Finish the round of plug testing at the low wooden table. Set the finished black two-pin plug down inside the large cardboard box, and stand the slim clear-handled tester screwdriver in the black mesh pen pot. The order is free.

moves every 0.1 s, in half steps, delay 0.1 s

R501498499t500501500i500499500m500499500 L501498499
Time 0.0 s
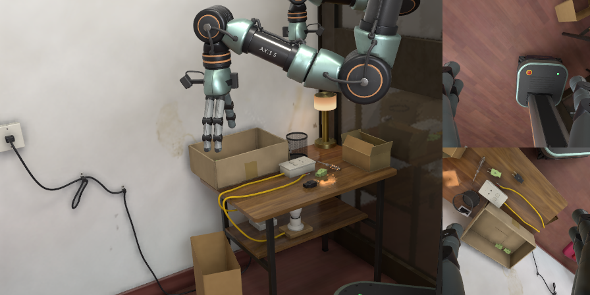C521 R555596659500600500471500404126t500425646i512574647m488574647e634545657 L494596518500600500529500596126t500575645i512426647m488426647e566564497

R503508503500502500500t500509500i500491500m500491500
R503522511500504500500t500512500i500488500m500488500
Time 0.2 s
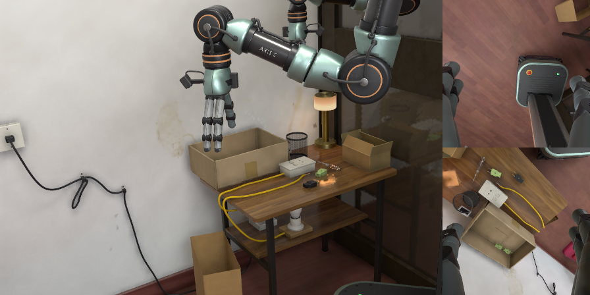C521 R555596659500600500471500404126t500426646i512573647m488573647e634545657 L494596518500600500529500596126t500575645i512426647m488426647e566564497

R504544522500508500500t500511500i500489500m500489500
R506562532500512500500t500508499i500490499m500490499
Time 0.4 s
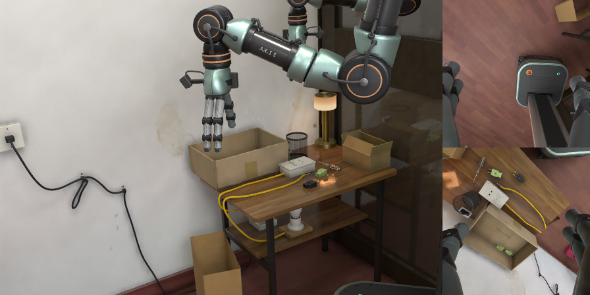C521 R555599661501600500469500405112t500435646i512564647m488564647e634545657 L494596518500600500529500596126t500575645i512426647m488426647e566564497

R506578535501516501500t500507500i500489500m500489500
R509590538501518501500t500506500i500489500m500489500
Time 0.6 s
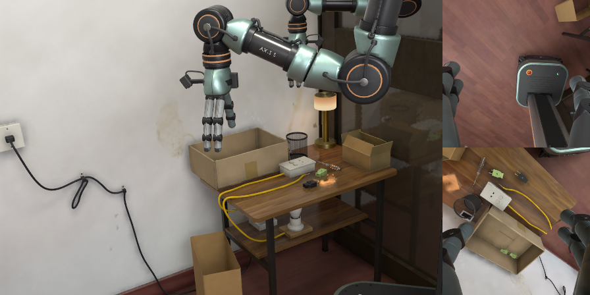C521 R556607664501600499464500407102t500439646i512558647m488558647e634546655 L494596518500600500529500596126t500575645i512426647m488426647e566564497

R512594532501520501500t500506500i500488500m500488500
R517596523501522501500t500507500i500489500m500489500
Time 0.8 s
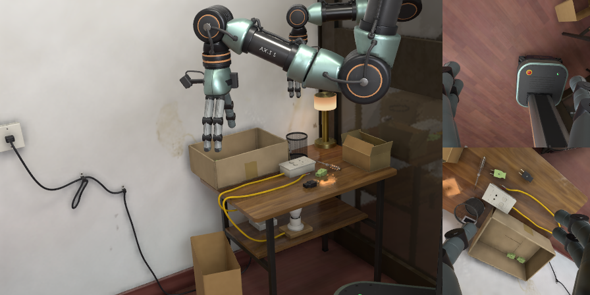C521 R556617668501600499458500409091t500443646i512551647m488551647e634549652 L494596518500600500529500596126t500575645i512426647m488426647e566564497

R528600517501526501500t500508500i500489500m500489500
R538596518501526501500t500508500i500488500m500488500
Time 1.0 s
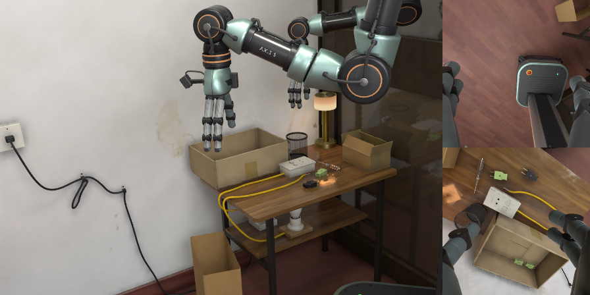C521 R559630671500600500448500414078t500448646i512543647m488543647e633552647 L494596518500600500529500596126t500575645i512426647m488426647e566564497

R548592518500528500500t500509500i500488500m500488500
R556584521501528501500t500509500i500488500m500488500
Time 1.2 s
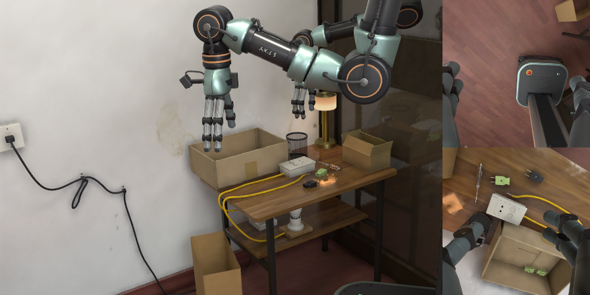C521 R562638673500600500442500418069t500452646i512538647m488538647e633553646 L494596518500600500529500596126t500575645i512426647m488426647e566564497

R566574522501528501500t500509500i500488500m500488500
R577562525501526501500t500510500i500489500m500489500
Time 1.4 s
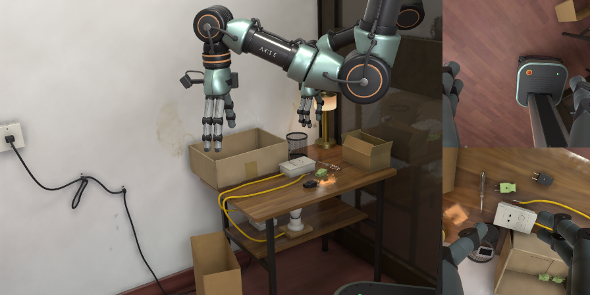C521 R569647675500600500434500425057t500457646i512531647m488531647e633554645 L494596518500600500529500596126t500575645i512426647m488426647e566564497

R581550529501524499500t500512500i500494500m500494500
R578540532501522499500t500512500i500496500m500496500
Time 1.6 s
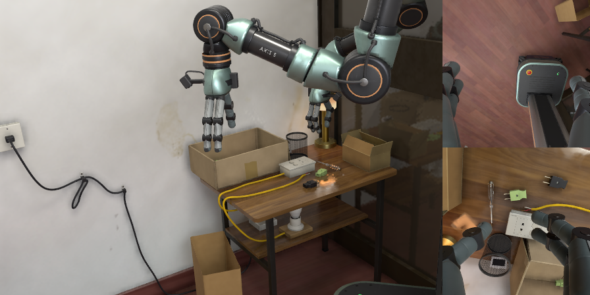C521 R579655679500600500426500433042t500465646i512524647m488524647e636553645 L494596518500600500529500596126t500575645i512426647m488426647e566564497

R564530530501518501500t500512500
R548520527501512501500t500503499i500496499m500496499
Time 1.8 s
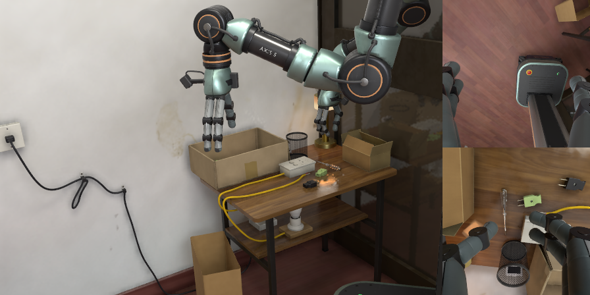C521 R585658681501600500422500437036t500470646i512523647m488523647e637552646 L494596518500600500529500596126t500575645i512426647m488426647e566564497

R529510515500506500500t500504500i500499500m500499500
R512502505t500503500
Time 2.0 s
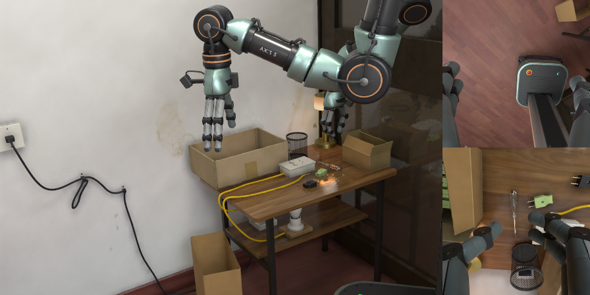C521 R589660684500600500420500441030t500474645i512521646m488521646e638551647 L494596518500600500529500596126t500575645i512426647m488426647e565564497

R503498500
R501496499
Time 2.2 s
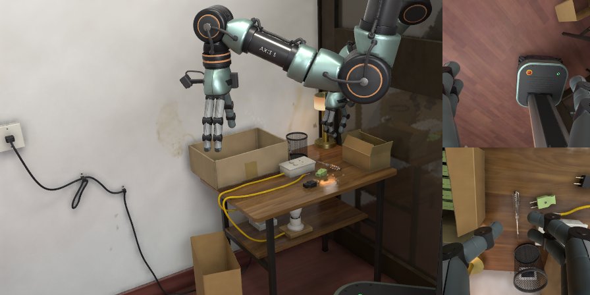C521 R590660684500600500420500441029t500476646i512521647m488521647e638551647 L494596518500600500529500596126t500575645i512426647m488426647e565564497

hold
R501502499 L501504499
R501516499e500518500 L501516499e500518500
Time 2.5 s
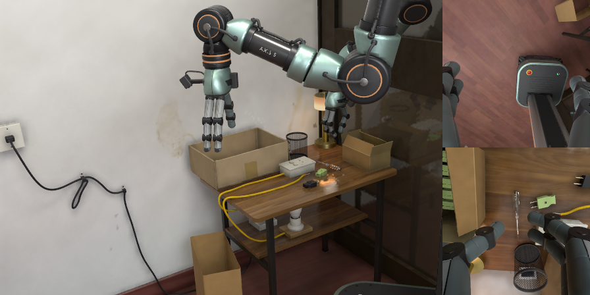C521 R590660684500600500420500441027t500477646i512521647m488521647e639551647 L494596518500600500529500596126t500575645i512426647m488426647e565564497

R500532497e500536500 L503534497e500536500
R500546497e499546499 L503546497e501546499
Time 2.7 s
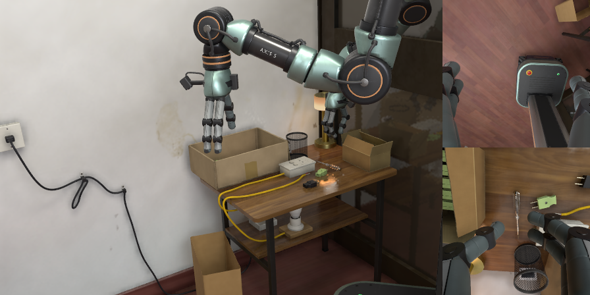C521 R590663684500600500420500441027t500477646i512521647m488521647e638554647 L494599518500600500529500596126t500575645i512426647m488426647e566568497

R500552500e490550496 L501554499e504544498
R501546499e494546498 L501548499e501544499
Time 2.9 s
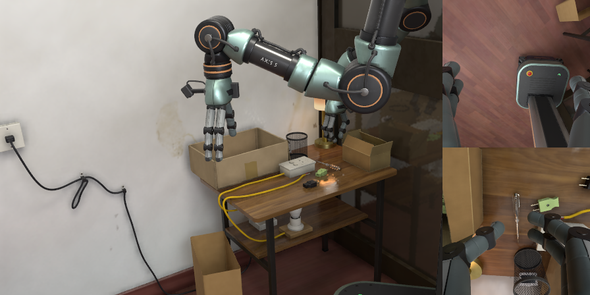C521 R590668684500600500420500440027t500477646i512521647m488521647e637560646 L494604518500600500529500596126t500575645i512426647m488426647e566573497

R501542499e500544500 L501542499e500542500
R501538499e501542501 L500538497e499542499
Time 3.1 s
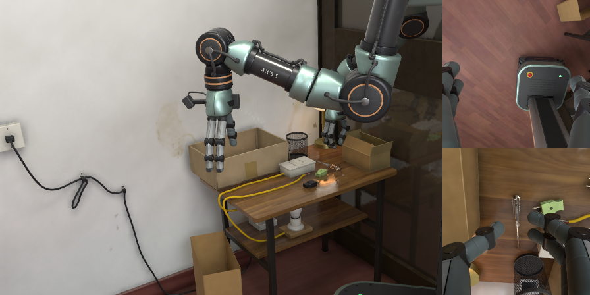C521 R590672684500600500420500441027t500477646i512521647m488521647e637562646 L494608518500600500529500596126t500575645i512426647m488426647e566575497

R501536499e504540501 L501536499e497542500
R501524499e510534504 L501526499e496540502
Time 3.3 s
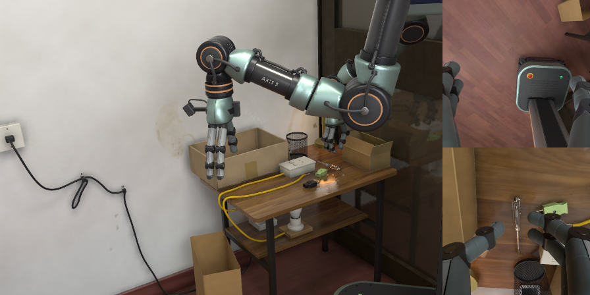C521 R590677684500600500420500440027t500477646i512521647m488521647e637566646 L494613518500600500529500596126t500575645i512426647m488426647e566579497

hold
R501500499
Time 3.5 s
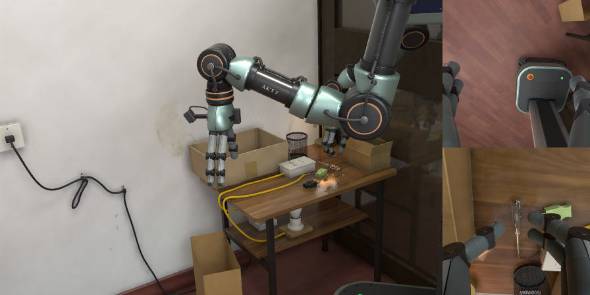C521 R590680684500600500420500441027t500477646i512521647m488521647e638570647 L494616518500600500529500596126t500575645i512426647m488426647e566584497

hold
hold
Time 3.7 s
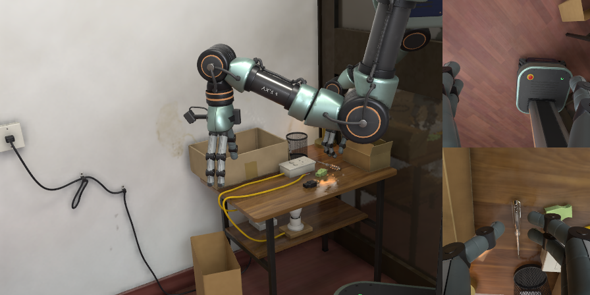C521 R590680684500600500420500440027t500477646i512521647m488521647e639571647 L494616518500600500529500596126t500575645i512426647m488426647e565584497

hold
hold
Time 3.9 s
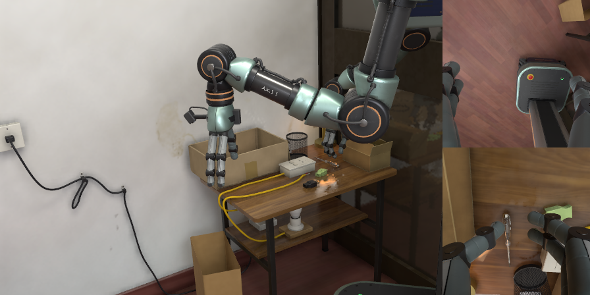C521 R590680684500600500420500441027t500477646i512521647m488521647e639571647 L494616518500600500529500596126t500575645i512426647m488426647e566584497

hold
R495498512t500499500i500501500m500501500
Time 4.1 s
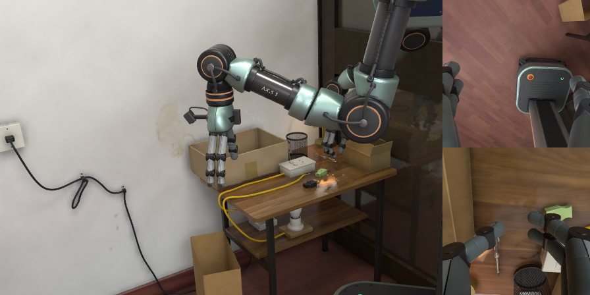C521 R590680684500600500420500440027t500477646i512521647m488521647e639571647 L494616518500600500529500596126t500575645i512426647m488426647e566584497

R489496528500498500500t500493500i500507500m500507500
R483496546500494500500
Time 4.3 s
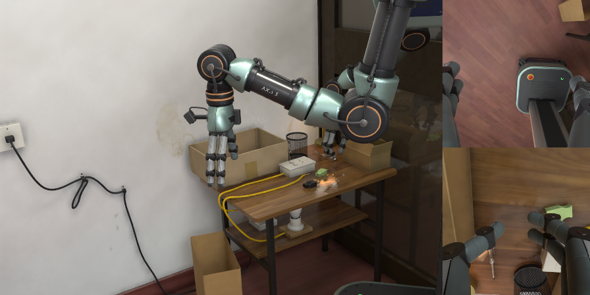C521 R589680685500600500420500440027t500477646i512522647m488522647e638571647 L494616518500600500529500596126t500575645i512426647m488426647e566584497

R481496558500490500500
R484494563500490500500
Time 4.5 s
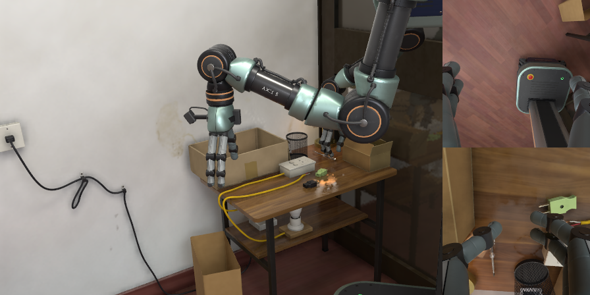C521 R587680691500600500421500438038t500472646i512527647m488527647e631571650 L494616518500600500529500596126t500575645i512426647m488426647e566584497

R488494562501492501500
R494496551501494501500
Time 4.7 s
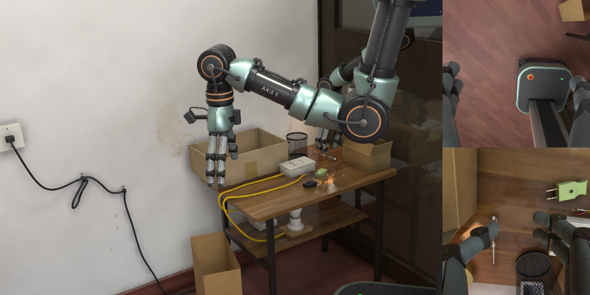C521 R586679699500600499424500435041t500470646i512528647m488528647e625570653 L494616518500600500529500596126t500575645i512426647m488426647e566584497

R498498536501494499500
R501496520
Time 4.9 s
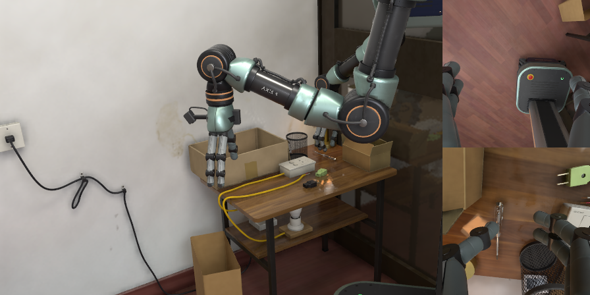C521 R585679704500600500425500434041t500470646i512528647m488528647e620570655 L494616518500600500529500596126t500575645i512426647m488426647e566584497

hold
hold
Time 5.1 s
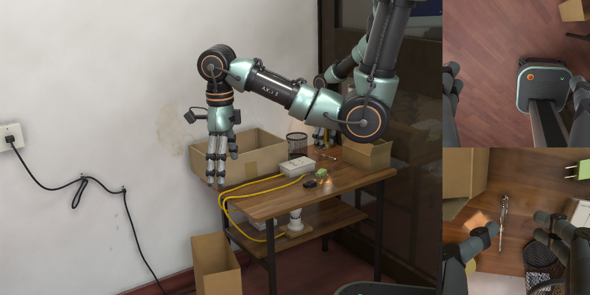C521 R585679705500600500426500433041t500470646i512528647m488528647e619570655 L494616518500600500529500596126t500575645i512426647m488426647e566584497

hold
hold
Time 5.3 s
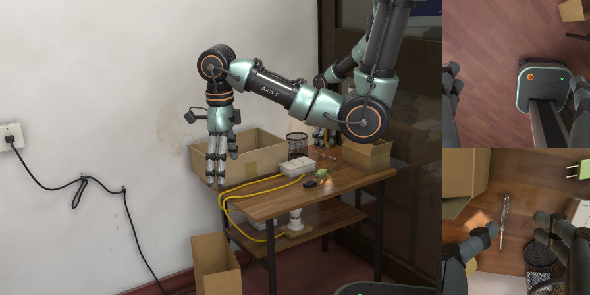C521 R585679705501600500426500433041t500470646i512528647m488528647e620569655 L494616518500600500529500596126t500575645i512426647m488426647e566584497

hold
hold
R500496497
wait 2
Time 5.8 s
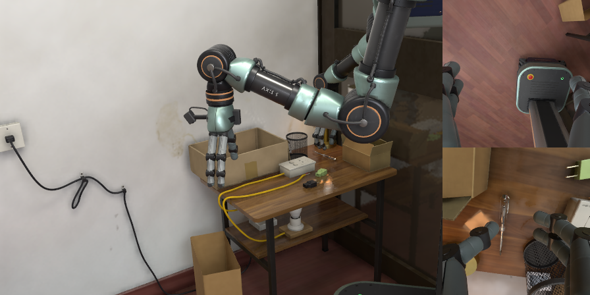C521 R585679705501600500426500433041t500470646i512528647m488528647e620570655 L494616518500600500529500596126t500575645i512426647m488426647e566584497

hold
R501502499e500504500 L501504499
R501516499e500518500 L501516499e500518500
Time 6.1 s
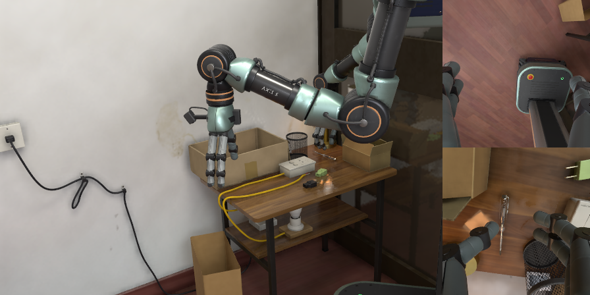C521 R585679705501600500426501433041t500470646i512528647m488528647e620570655 L494616518500600500529500596126t500575645i512426647m488426647e566585497

R501532499e500534500 L501532499e499534499
R500542500e497544500 L501544499e499544499
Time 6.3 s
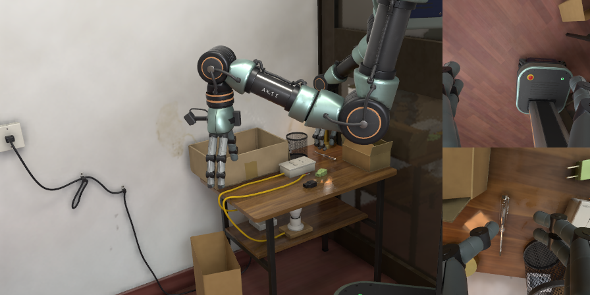C521 R585681705501600500426501433041t500470646i512528647m488528647e620571655 L494618518500600500529500596126t500575645i512426647m488426647e566586497

R500542500e500546500 L500544497e499546499
R501532499e504538501 L500534497e499538499
